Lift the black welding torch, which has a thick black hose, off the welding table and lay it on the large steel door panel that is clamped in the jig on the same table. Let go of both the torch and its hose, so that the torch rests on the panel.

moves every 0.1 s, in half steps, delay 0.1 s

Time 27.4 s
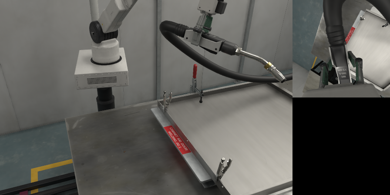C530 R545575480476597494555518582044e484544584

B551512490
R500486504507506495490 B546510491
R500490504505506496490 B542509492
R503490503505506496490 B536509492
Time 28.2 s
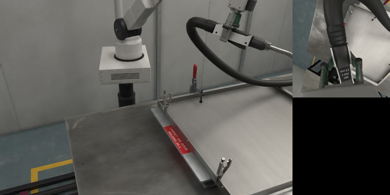C530 R569575487476597496558518580042e516544593

B509502498
hold
hold
hold
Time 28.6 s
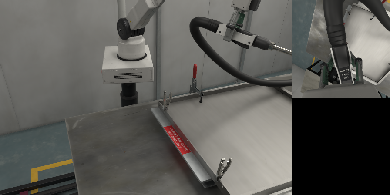C530 R571575488476597496558518579042e520544595

hold
hold
hold
R502488504502500499500
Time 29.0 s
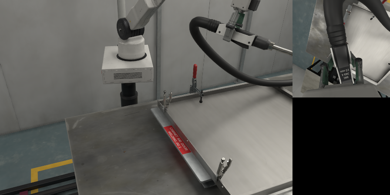C530 R571575488476597496558518579042e519544595

R503490503501498497500
R505494502
R509496501
R513500501504504494500
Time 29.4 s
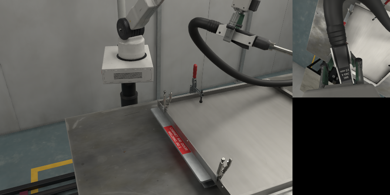C530 R571575487475597494555519581042e519543596

R517504499506502493500
R518508501506502493500
R519512499506502493500
R521516498504502494500
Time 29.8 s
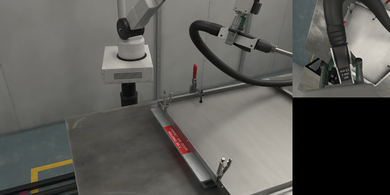C530 R573578486476597494553518583042e520545595

R524520496503500492500
R525524498505500491500
R527528497505500491500
R527532497505500491500
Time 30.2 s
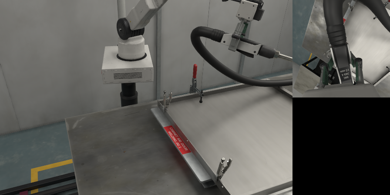C530 R576583485477597494550517585042e521546594

R528534495505498491500
R528538495504496490500
R528542495504496490500
R528544495504496490500
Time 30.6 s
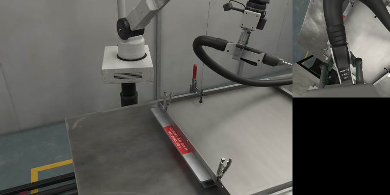C530 R580591483479598494545515588042e523548593

R526546495505496491500
R526550495505496491500
R526552495505496491500
R527554497504496490500
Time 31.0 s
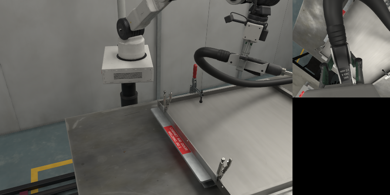C530 R584602481482598495538512592042e524551591

R527556497504496490500
R524558496502496490500
R523560497503494492500
R521560498503494492500
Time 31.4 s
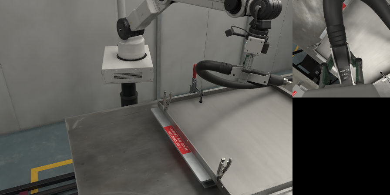C530 R587614480485599495531509595042e525553590

R519558499503494492500
R519558499502496490500
R518558501502496490500
R518558501502496490500
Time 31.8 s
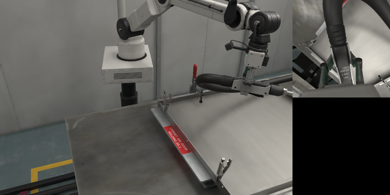C530 R589624479488599496525507597042e526555588

R518558501503496492500
R516556502501496493500
R514556503501496493500
R512554503501496493500
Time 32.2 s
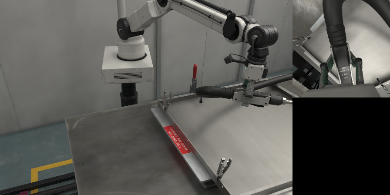C530 R591635478491600498518504598042e526559587

R512550503501494493500
R512548502500496494500
R512546503500496494500
R510544504498496494500
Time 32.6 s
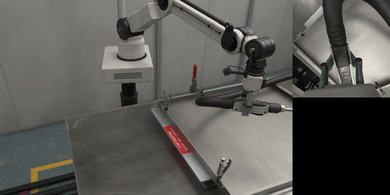C530 R592645478494600499513502599042e527562585

R510540504498496494500
R509536505498496496500
R509532505498496496500
R509528505498496496500
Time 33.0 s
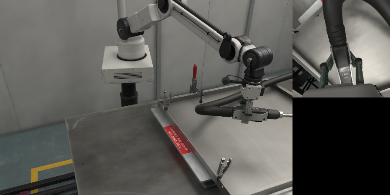C530 R593653478496600500508500600042e527565583

R507524506
R506518504497498497500
R504516505497498497500
R506512504
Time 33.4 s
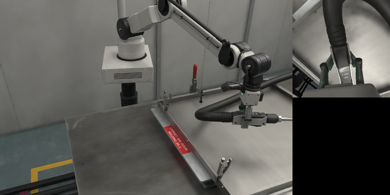C530 R593659478498600501505499600042e528567582

R504508505
R506502504496500500500
R506498504
hold
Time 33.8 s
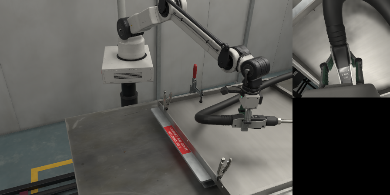C530 R593662478499600502504498600042e528569581

hold
R504490505
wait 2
R504492505496500500500
R502494506
R502498506497500499500
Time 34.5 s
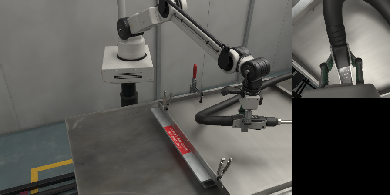C530 R594663477499600502504498600042e528569581

R500504506499500498500
R500508506502500499500
R499514507503502501500
R499518507503502501500
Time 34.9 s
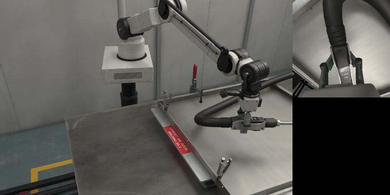C530 R593665478499600505503495600042e528571580

R499522507504502500500
R499524507506502498500
R498526505506502498500
R498526505506502498500
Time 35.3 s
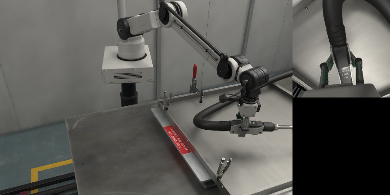C530 R592670478499599511503489599042e528576578

R498526505504500500500
R499524507504500498500
R499520507504500498500
R500516506
